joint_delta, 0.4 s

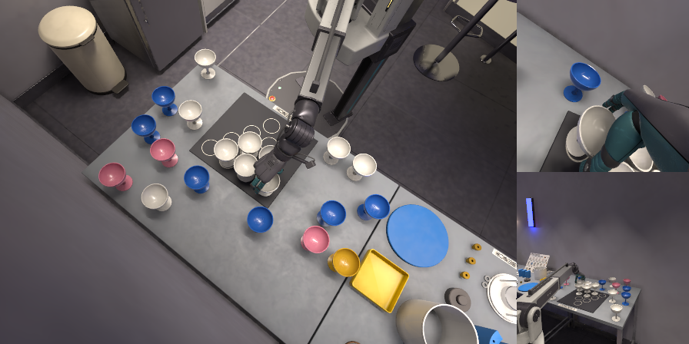R joints -40 93 263 -22 -62 38, 724 509 104, 0 0 -100, 99 12 0, 93, tips 15 -7 122, 24 103 119, 6 100 123, -8 28 67, -17 31 59. Torso joints 630. Base. Camera 940 718 981, -22 -27 -94, -85 52 5

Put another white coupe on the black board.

R498513500502487497500t500498500i499502499m500505500r499503508l500500510
